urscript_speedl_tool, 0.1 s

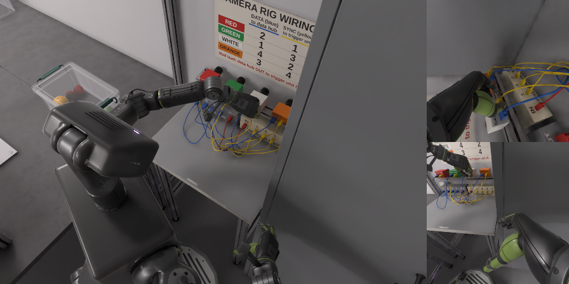R 101 950 313, -44 78 44, 71 0 70, 96, tips 15 -12 123, 21 106 124, 4 106 125, -13 107 122, -28 104 102. L 141 909 793, 36 79 50, -81 0 58, 8, tips 16 -30 125, 15 -63 126, 6 -44 72, -10 -41 64, -21 -39 58. Base. Camera 1085, -1 81 58, 100 1 0

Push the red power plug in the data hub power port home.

speedl(in_tool([0.000, 0.000, 0.000, 0.00, 0.00, 0.00]), a=5) # right
rq_move(0) # right
set_thumb([0.000, 0.000, 0.000]) # right
set_index([0.000, 0.000, 0.000]) # right
set_middle([0.000, 0.000, 0.000]) # right
set_ring([0.000, 0.000, 0.000]) # right
set_little([0.000, 0.000, 0.000]) # right
speedl(in_tool([0.002, 0.002, -0.008, 0.00, 0.00, 0.00]), a=5) # left
rq_move(232) # left
set_thumb([0.000, 0.000, 0.000]) # left
set_index([0.000, 0.000, 0.000]) # left
set_middle([0.001, 0.000, 0.009]) # left
set_ring([0.000, 0.000, 0.000]) # left
set_little([0.000, 0.000, 0.000]) # left
set_base([0.000, 0.000, 0.00])
